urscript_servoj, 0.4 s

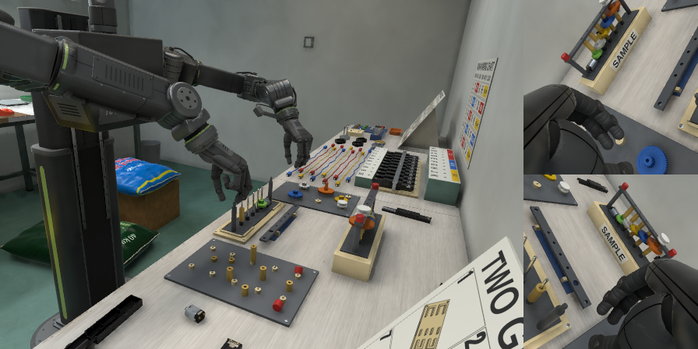R joints 106 49 -119 117 -121 44 -122, 513 -128 111, 1 1 -100, 89 45 1, 18, tips 12 24 105, 20 55 106, 5 55 106, -8 34 55, -17 32 50. L joints 68 57 -72 112 60 -62 32, 534 182 108, 0 0 -100, -91 42 0, 20, tips 13 -23 104, 20 -56 105, 5 -55 105, -8 -33 55, -18 -33 50. Torso joints 655. Base. Camera 829 -677 377, -39 86 -33, 90 43 6
servoj([1.8549, 0.8475, -2.0780, 2.0470, -2.1158, 0.7680, -2.1315]) # right
rq_move(198) # right
set_thumb([0.012, 0.024, 0.105]) # right
set_index([0.020, 0.055, 0.106]) # right
set_middle([0.005, 0.055, 0.106]) # right
set_ring([-0.008, 0.034, 0.055]) # right
set_little([-0.017, 0.032, 0.050]) # right
servoj([1.1834, 0.9865, -1.2530, 1.9575, 1.0406, -1.0745, 0.5665]) # left
rq_move(191) # left
set_thumb([0.013, -0.023, 0.104]) # left
set_index([0.020, -0.056, 0.105]) # left
set_middle([0.005, -0.055, 0.105]) # left
set_ring([-0.008, -0.033, 0.055]) # left
set_little([-0.018, -0.033, 0.050]) # left
set_torso([0.655])
set_base([0.000, 0.000, 0.0000])

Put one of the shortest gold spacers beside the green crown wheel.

servoj([1.8191, 0.9582, -2.1283, 1.9936, -2.1255, 0.7099, -2.2217]) # right
set_ring([-0.008, 0.033, 0.055]) # right
set_little([-0.018, 0.032, 0.049]) # right
servoj([1.1407, 1.0778, -1.2514, 1.9009, 1.0494, -0.9980, 0.5280]) # left
set_little([-0.017, -0.032, 0.049]) # left
set_torso([0.658])
set_base([0.000, 0.000, 0.0001])
